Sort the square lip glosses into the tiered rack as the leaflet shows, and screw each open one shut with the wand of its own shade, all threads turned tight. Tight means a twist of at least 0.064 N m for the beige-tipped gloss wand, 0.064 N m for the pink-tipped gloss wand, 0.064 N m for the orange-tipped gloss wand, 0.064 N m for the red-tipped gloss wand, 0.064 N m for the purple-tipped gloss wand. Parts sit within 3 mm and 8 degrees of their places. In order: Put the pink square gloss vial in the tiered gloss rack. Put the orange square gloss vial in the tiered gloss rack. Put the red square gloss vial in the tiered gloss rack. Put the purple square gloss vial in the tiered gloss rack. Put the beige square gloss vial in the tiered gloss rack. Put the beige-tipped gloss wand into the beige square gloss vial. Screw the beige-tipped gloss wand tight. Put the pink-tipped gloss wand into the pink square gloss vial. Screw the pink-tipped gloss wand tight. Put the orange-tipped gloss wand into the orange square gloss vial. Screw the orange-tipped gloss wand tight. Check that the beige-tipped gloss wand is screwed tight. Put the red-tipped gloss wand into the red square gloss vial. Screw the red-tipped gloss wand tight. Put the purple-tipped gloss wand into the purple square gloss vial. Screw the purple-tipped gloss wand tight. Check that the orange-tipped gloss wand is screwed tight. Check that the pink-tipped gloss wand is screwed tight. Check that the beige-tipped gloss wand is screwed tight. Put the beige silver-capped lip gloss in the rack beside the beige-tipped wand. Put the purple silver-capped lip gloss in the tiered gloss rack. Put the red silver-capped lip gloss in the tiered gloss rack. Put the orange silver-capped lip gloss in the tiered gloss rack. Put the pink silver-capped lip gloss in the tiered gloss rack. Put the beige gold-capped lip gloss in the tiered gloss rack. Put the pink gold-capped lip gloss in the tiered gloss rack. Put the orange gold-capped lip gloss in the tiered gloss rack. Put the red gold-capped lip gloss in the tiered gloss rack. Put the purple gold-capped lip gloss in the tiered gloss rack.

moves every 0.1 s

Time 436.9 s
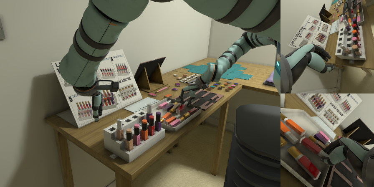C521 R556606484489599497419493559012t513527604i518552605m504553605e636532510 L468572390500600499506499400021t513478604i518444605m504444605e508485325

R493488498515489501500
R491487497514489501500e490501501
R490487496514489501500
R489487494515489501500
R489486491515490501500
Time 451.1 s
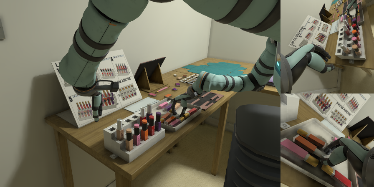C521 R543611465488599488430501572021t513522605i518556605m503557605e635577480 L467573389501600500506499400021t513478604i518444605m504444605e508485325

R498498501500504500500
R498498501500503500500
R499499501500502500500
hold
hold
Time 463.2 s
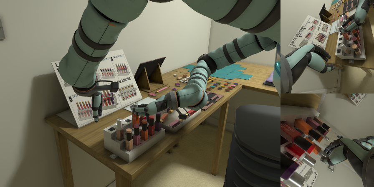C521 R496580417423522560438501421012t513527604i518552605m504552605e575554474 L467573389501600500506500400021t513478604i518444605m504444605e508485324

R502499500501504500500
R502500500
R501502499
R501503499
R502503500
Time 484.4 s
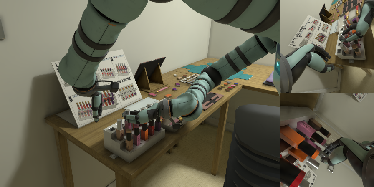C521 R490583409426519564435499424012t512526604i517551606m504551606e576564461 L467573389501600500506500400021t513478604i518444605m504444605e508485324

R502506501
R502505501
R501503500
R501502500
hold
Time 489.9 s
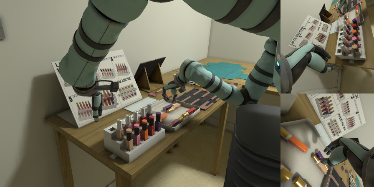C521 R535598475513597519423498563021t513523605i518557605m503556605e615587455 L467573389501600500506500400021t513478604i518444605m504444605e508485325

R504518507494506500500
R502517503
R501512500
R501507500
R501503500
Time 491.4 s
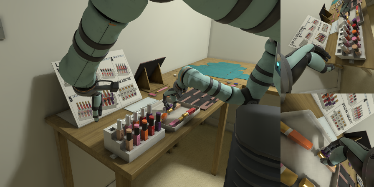C521 R536607476514598514427501568021t513523605i518557605m503556605e618587458 L467573389501600500506500400021t513478604i518444605m504444605e508485325

R502502499
hold
R502500499500498500500
R503500498500497500500
R504500498500495500500
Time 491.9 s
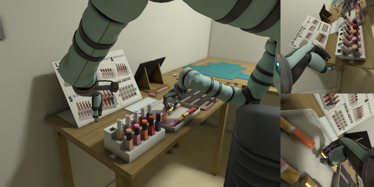C521 R537608475514598514425501566021t513523605i518557605m503556605e620587458 L467573389501600500506500400021t513478604i518444605m504444605e508485325

R504501498500494500500
R504503498500493500500
R503504498500493500500
R502503499500494500500
R501503500499496500500e503496510
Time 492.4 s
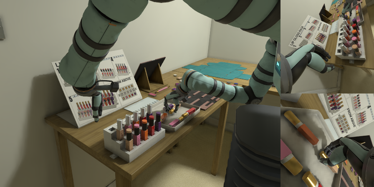C521 R538610475512598517417500556021t513523605i518557605m503556605e624586462 L467572389501600500506500400021t513478604i518444605m504444605e508485325

R500503500499498500500
R500504500
hold
hold
R501501501499501499500m501502501
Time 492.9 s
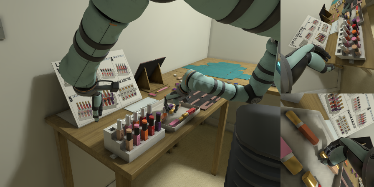C521 R538610475511598517417500555020t513523605i518557605m503555604e625585464 L468572389501600500506500400021t513478604i518444605m504444605e508485325

R502498500
R503498499499499500500m501502502
R504498498499497500500m501502501
R504499498
R502499499500499500500
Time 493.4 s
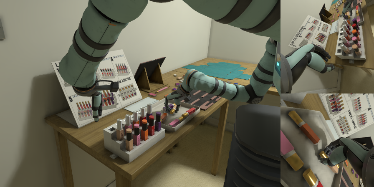C521 R539610474511598516415501553022t513523605i518557605m504557606e626586464 L467572389501600500506499400021t513478604i518444605m504444605e508485325

R500499501m499499500
R498499502m499499499
R499500501
R500501500
R501502500
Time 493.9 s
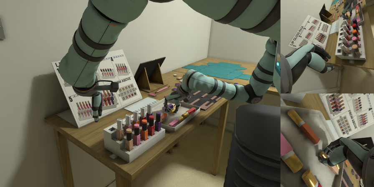C521 R538611475511598516415501553021t513523605i518557605m503556605e625585465 L467573389501600500506499400021t513478604i518444605m504444605e508485325

R501502500
hold
hold
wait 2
Rt500505500i500495500m500496500
hold
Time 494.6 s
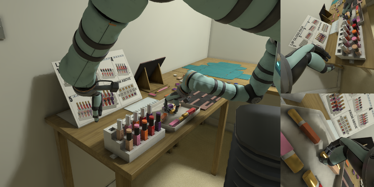C521 R538611475511598516415500553017t513525605i518555606m503555605e626585465 L467573389501600500506500400021t513478604i518444605m504444605e508485325

Rt500505500i500494500m500496500
Rt500500499i500498500m500495500
Rt500507498i500495498m500499499
Rt501514496i500491497m500498499
Rt502520493i499489496m500496498
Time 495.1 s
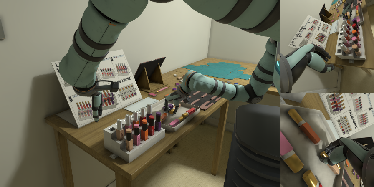C521 R538611475511598516415500553013t513527604i518552605m503553605e626585465 L467573389501600500506499400021t513478604i518444605m504444605e508485325

Rt502518494
Ri499488496m500494498
R501498500
R501497500
R501494500t502515495i500490497m501496498
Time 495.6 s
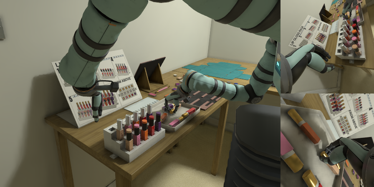C521 R538611475511598516415501553012t513527604i517552605m503552605e626585465 L467573389501600500506499400021t513478604i518444605m504444605e508485325

R501490500t501512496i500492497
R501488499
R501486499
R500484500497500502500
R499483500492500506500
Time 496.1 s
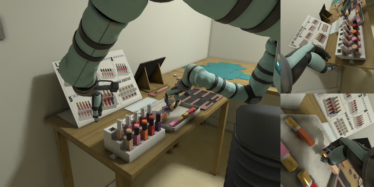C521 R538604474508599512415500553013t513527604i517552605m504553605e624586464 L467573389501600500506500400021t513478604i518444605m504444605e508485325

R499481500488501509500
R499481500487502510500e505499504
R498481498486502511500
R496481497486501511500
R494481495486501511500
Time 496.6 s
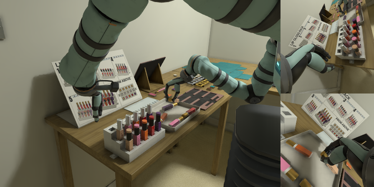C521 R535594473488598486417498555013t512527604i517552605m504553605e626586464 L468572389501600500506499400021t513478604i518444605m504444605e508485325

R493481494486501511500
R492482493486501511500
R492482493486502511500
R491482492486502510500
R489483490486501511500
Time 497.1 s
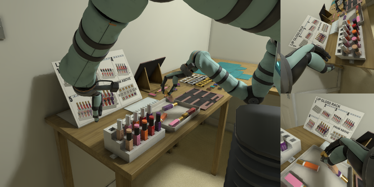C521 R529584468468586461419496558013t512527604i517552605m504552605e625586462 L467572389501600500506499400021t513478604i518444605m504444605e508485325

R488484489486501511500
R487485488486501511500t502514496
R486485487486502511500t502513496i500492498
R487485487486502511500
R487487487486501511500e498502495
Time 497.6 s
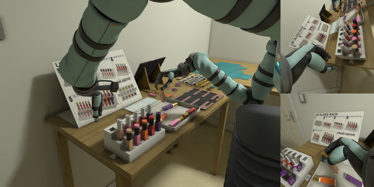C521 R520575460451564441421496562013t513527604i518552605m504553605e622588456 L467573389501600500506500400021t513478604i518444605m504444605e508485325

R487490486486501511500e501500500
R486492486486502511500t502514495i499491497e502500499
R486493487486502511500t502516494i499490496m500495498e501501498
R487494487486501511500t502518494i499488496e500501498
R487493487487501510500t502517494m500494498e499500499
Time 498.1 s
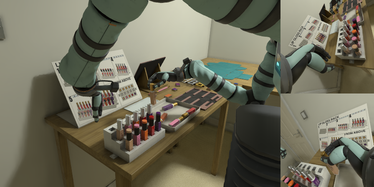C521 R512571452439535429423497564012t513528604i517552605m504552605e623588455 L467573389501600500506499400021t513478604i518444605m504444605e508485325

R490494489489501508500e499499500
R494496492492501506500i500488496e499500501
R497497496496501504500t501514495i500490496m500495498
R499498499t501512496i500492497m500496498
hold
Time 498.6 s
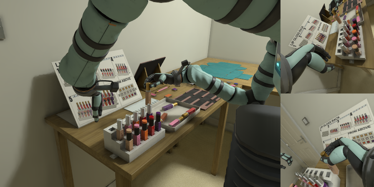C521 R509570449436523427425498566012t513527604i517552605m504552605e623588455 L467573389501600500506500400021t513478604i518444605m504444605e508485325

hold
R498498496499499500500
R494498491
R488497483499498500500e488497504
R483497477499497500500e484496506
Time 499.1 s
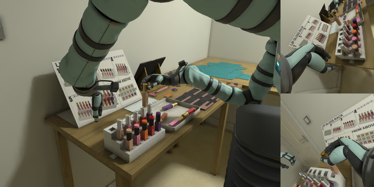C521 R504569444438522425423499564012t513527604i517552605m504552605e620588455 L467572389501600500506500400021t513478604i518444605m504444605e508485325

R480498474t501513496i500491497e480496500
R478499472t501515495i500490497m500495498e478496498
R477499471t502517494i500489496e476495497
R477499471e475495495
R477498471e474493494
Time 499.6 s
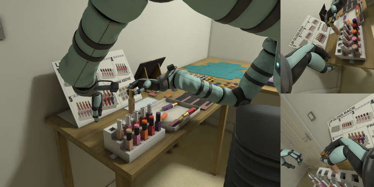C521 R491569428439522424422499563012t513527604i518552605m504552605e607586454 L467573389501600500506499400021t513478604i518444605m504444605e508485325

R477499471m500494498e474492494
R477499472e474491493
R477499472e474491490
R478499473
R481499476
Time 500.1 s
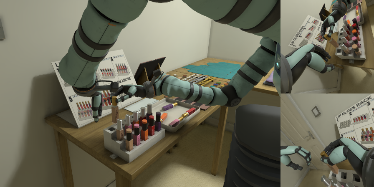C521 R477570412439522424422499563012t513527604i518552605m503552605e593581448 L467573389501600500506499400021t513478604i518444605m504444605e508485324

R489502485
R497505495
R501504500t502515495i499491497m500495498
R502502501t501512496i499493498m500496498
R502500501
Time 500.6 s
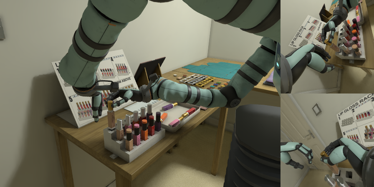C521 R475572409439522424422499563012t513527604i518552605m503552605e591580444 L467572389501600500506500400021t513478604i518444605m504444605e508485324

hold
Ri500492498
hold
hold
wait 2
R502499501
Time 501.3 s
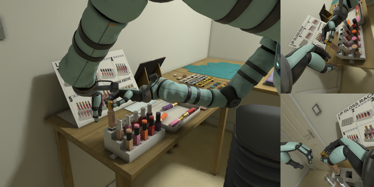C521 R475572409438522424422499563012t513527604i518552606m503552605e591580444 L467573389501600500506500400021t513478604i518444605m504444605e508485324

hold
hold
hold
R501499500
R500500500
R501501500
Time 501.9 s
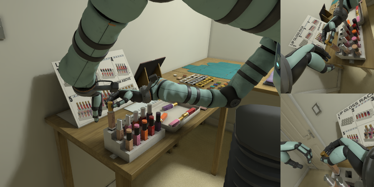C521 R475573410438522424422499563012t513527604i518552606m503552605e591580444 L467573389501600500506500400021t513478604i518444605m504444605e508485324

R502502500
R501503500
R501503500
hold
hold
hold
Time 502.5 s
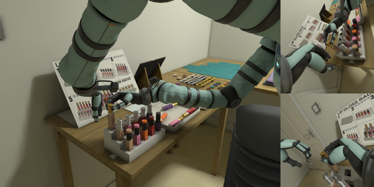C521 R475575409438522424422499563012t513527604i518552606m503553605e591581444 L467573389501600500506500400021t513478604i518444605m504444605e508485324

R502500500501501501500
R503503500501502502500
R503504501
R502503501
R501502500
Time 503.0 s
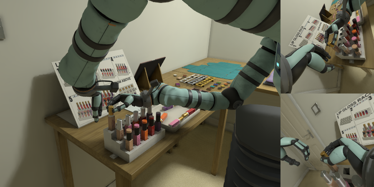C521 R475577409437522426423497564012t513527604i518552606m503553605e593581442 L467573389501600500506500400021t513478604i518444605m504444605e508485324

R501501500
hold
hold
hold
Rt501506498i499496498m500498499
Rt501500500i500499500m500499500
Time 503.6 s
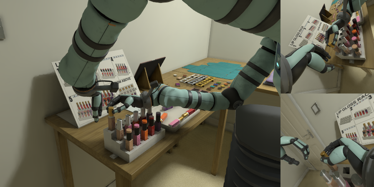C521 R475578409437522426423497564013t513526604i518552605m503553605e593582442 L467573389501600500506500400021t513478604i518444605m504444605e508485324

Rt500499500i500501500m500501500
Rt500499500i500502500m500502500
Rt500499500i500503500m500503500
Rt500498500i500503500m500503500
Rt500496500i500504500m500503500
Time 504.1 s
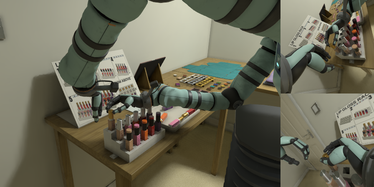C521 R475578409437522426423497564019t513524604i518556606m503556605e593582442 L467573389501600500506500400021t513478604i518444605m504444605e508485324

hold
hold
hold
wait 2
R502496502
R504493503
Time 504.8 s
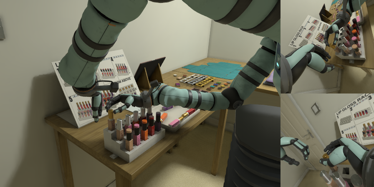C521 R476577410437522426423497564024t513521604i518558606m503558605e593582442 L467573389501600500506500400021t513478604i518444605m504444605e508485324

R505489505e500499507
R507485507
R514486512502500498500
R522489518505500496500t500502500i500498500m500499500e511502525
R528492524507500494500t500505499i499496499e513498540
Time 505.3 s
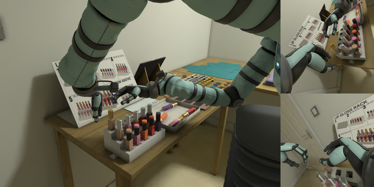C521 R483571417438529427424497564023t513522604i518557606m503557605e597582449 L467573389501600500506500400021t513478604i518444605m504444605e508485324

R532495528509500492500t500501500i500498500
R534496529510500491500
R534497528510500491500
R534498528510500491500
R534499527510499491500
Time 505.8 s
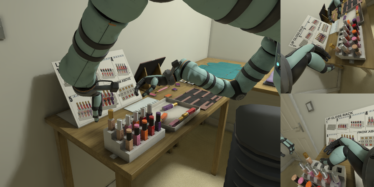C521 R502571433444551435424498565021t513522604i518556606m503557605e608581466 L467573389501600500506500400021t513478604i518444605m504444605e508485324

R535504523512499489500
R536510520514500488500
R536513518514500487500
R535514517514500487500
R535515516514500487500
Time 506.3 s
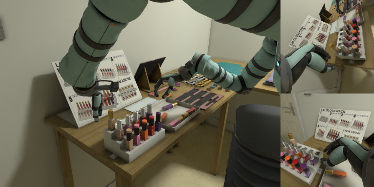C521 R522579444458577452424499565021t513522604i518556606m503557605e619579476 L467572389501600500506500400021t513478604i518444605m504444605e508485324

R535515515514500487500e516492515
R533517515514500487500
R530520515515500487500
R526524513515500487500
R522526511514500487500
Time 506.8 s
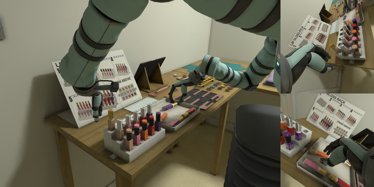C521 R539591453479595476424499565021t513522604i518556606m503557605e628576481 L468572389501600500506499400021t513478604i518444605m504444605e508485325

R518528509512500488500
R514527507510500490500
R509524504506500494500
R504520502e503499502
R502514500501500500500
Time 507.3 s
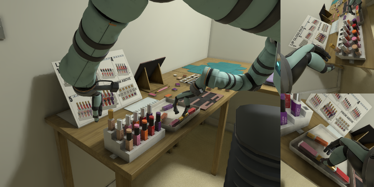C521 R544605456491599488424501565021t513522604i518556606m503557605e631577481 L467573389501600500506499400021t513478604i518444605m504444605e508485325

R501507499
R500502499
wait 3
R501499500
hold
R500501500
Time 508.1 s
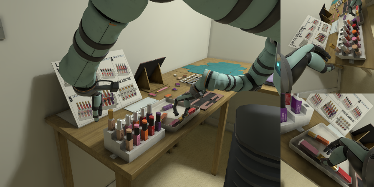C521 R544607456490599488424500565021t513522604i518556606m503557605e632577481 L467573389501600500506499400021t513478604i518444605m504444605e508485325

R499503501
R499504501
R500504500500499500500
R500502500500497500500
R498500502500495500500
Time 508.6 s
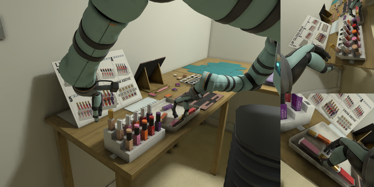C521 R543609456491599488422500563021t513522604i518556606m503557605e632576482 L467573389501600500506499400021t513478604i518444605m504444605e508485325

R497499503500494500500
R498499503500494500500
R499499501500496500500
R500499500500498500500
R502499499
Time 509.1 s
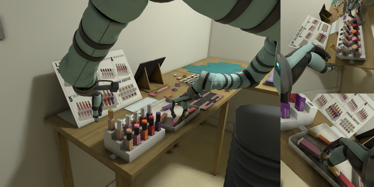C521 R542610457492599487417501556021t513522604i518556606m503557605e631573485 L467573390501600499506499400021t513478604i518444605m504444605e508485325

R503500498500499500500
R503501498
R502501499
R501502499
R501502499
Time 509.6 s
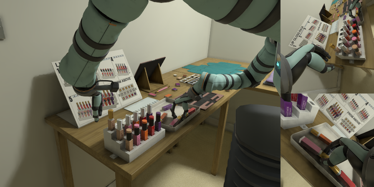C521 R543611457492599487417501555021t513522604i518556606m503557605e632573485 L467572389501600500506499400021t513478604i518444605m504444605e508485325

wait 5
R500499499
hold
hold
hold
Rt500504500i500494500m500496501
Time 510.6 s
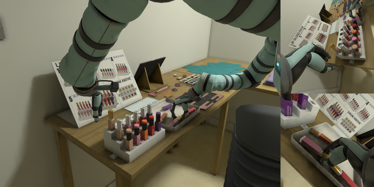C521 R543611456492599487417501555021t513522604i518556606m503557605e632574485 L467572389501600500506499400021t513478604i518444605m504444605e508485325

hold
Rt500504500i500494500m500495500
Rt500499500i500498500m500494500
Rm500497500
Rt501508498i499494498m500499499
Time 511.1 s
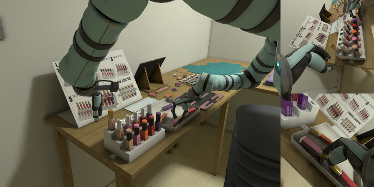C521 R542611457492599487417501555016t513523605i518551606m503551606e632574485 L467573389501600500506499400021t513478604i518444605m504444605e508485325

Rt501516495i499490496m501498498
Rt501521493i499488495m501496498
Rt501519494
R501498499t502518494i499488496
R500496499m500495498
